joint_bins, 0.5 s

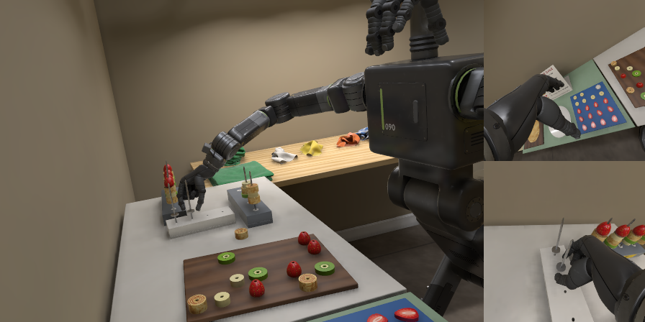R joints 72 69 -86 97 -137 47 -84, 554 -403 75, 29 29 -91, 76 -65 3, 22, tips 15 21 125, 15 73 125, 6 43 74, -10 40 66, -21 39 59. L joints 118 62 -56 104 91 -115 40, 362 327 484, 0 0 -100, -100 1 0, 96, tips 15 12 123, 21 -106 124, 4 -106 125, -13 -107 122, -28 -104 102. Torso joints 337. Base. Camera 785 761 480, -33 -91 -23, -92 37 -13

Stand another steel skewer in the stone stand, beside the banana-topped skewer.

126 127 127 126 125 126 130 51 128 131 128 128 126 128 128 128 128 128 128 128 128 128 128 128 128 128 128 128 128 128 255 128 128 128 128 128 128 128 128 128 128 128 128 128 128 128 128 128 128 128
